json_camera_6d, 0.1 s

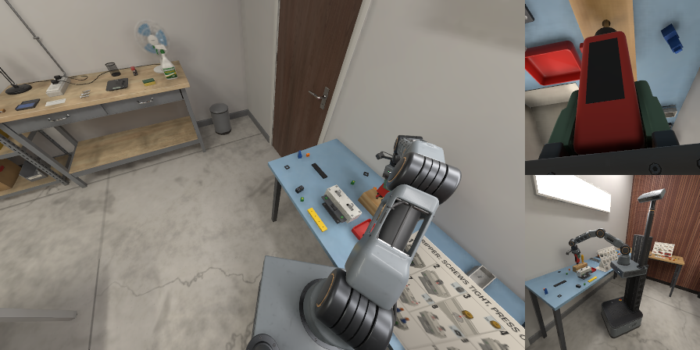R 557 44 749, 13 81 56, 90 -34 27, 42. Base. Camera 1617, 0 -63 -77
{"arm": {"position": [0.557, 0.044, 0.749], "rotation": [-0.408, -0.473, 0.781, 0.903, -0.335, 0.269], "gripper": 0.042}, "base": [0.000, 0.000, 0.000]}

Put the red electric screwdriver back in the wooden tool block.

{"arm": {"position": [0.557, 0.044, 0.748], "rotation": [-0.408, -0.474, 0.780, 0.903, -0.335, 0.269], "gripper": 0.057}, "base": [0.000, 0.000, 0.000]}
